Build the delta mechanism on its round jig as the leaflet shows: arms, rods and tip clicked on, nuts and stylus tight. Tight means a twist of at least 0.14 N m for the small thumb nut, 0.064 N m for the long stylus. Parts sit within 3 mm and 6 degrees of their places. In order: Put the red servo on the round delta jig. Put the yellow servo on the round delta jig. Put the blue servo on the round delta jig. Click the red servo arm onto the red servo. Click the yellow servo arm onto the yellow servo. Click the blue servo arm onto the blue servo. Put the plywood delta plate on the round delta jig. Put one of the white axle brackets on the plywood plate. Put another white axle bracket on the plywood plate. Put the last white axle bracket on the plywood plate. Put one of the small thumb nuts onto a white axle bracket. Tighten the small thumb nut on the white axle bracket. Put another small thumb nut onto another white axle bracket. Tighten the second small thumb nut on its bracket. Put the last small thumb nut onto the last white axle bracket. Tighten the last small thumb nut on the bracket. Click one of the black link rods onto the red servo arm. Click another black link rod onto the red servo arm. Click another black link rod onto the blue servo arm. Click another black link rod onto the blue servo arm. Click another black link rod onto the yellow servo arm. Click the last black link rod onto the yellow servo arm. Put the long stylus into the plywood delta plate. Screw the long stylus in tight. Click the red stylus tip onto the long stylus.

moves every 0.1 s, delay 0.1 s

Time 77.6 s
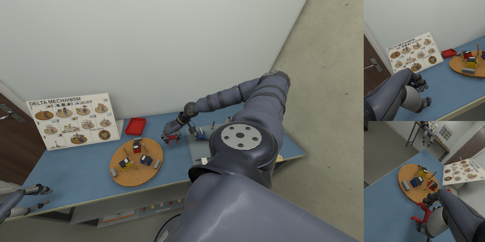C546 R481640352501600500402501482040t515519624i524573625m506573625r490541559l479538554e574554347 L361641282527589538519534408020t515470624i521436626m504436625r488435622l473433610e401610181 E445546

R450486504500499500500
R450486504e461505521
R450486504
R450487505
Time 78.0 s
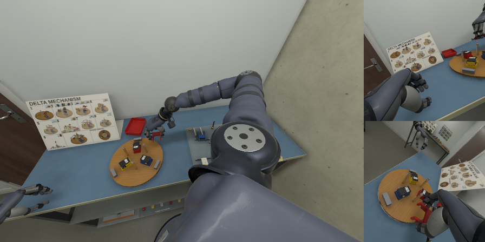C546 R459635354501600500402501481040t515519624i524573625m506573625r490541559l479538554e558558357 L360641282527589538519534408020t515470624i521436626m504436625r488435622l473433610e401610181 E445546

R450492504500499500500
R450498504
R455512504
R462524503e458511503
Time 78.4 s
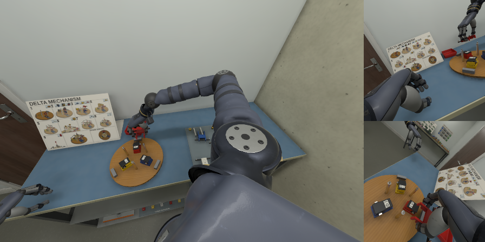C546 R437632356502600500402501480040t515519624i524573625m506573625r490541559l479538554e538560363 L361641282527589538519534408020t515470624i521436626m504436625r488435622l473433610e401610181 E445546

R476530502e468510501
R490530501
R498523501501499501500
R501514500
